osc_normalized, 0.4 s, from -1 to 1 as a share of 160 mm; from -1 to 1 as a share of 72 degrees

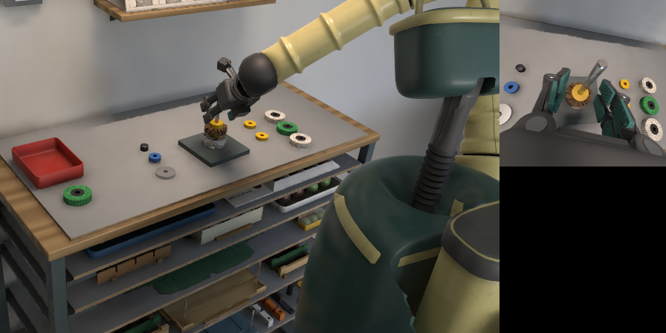R 662 66 124, 70 0 -71, 0 -100 0, 54. Camera -475 659 756, 73 -45 -52, -46 -88 12

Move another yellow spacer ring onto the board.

[0.004, -0.005, -0.003, 0.000, 0.000, 0.000, 0.04]
